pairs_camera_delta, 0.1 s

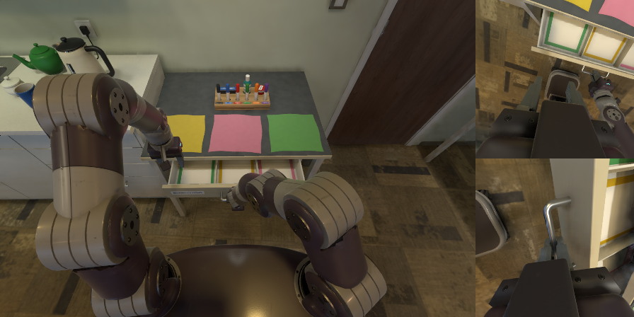R -1 185 968, -1 23 97, -2 -97 23, 12. L -227 17 757, -1 52 85, 100 -8 6, 50. Base. Head 0 54. Camera 1613, 0 -58 -81

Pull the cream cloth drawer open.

R: position x=-1 y=+24 z=-15 rotation rx=-0.4 ry=+0.2 rz=+0.4 grip=-12 | L: position x=+0 y=+0 z=+0 rotation rx=+0.1 ry=+0.0 rz=+0.0 | base forward=+0 left=+0 turn_left=+0.0
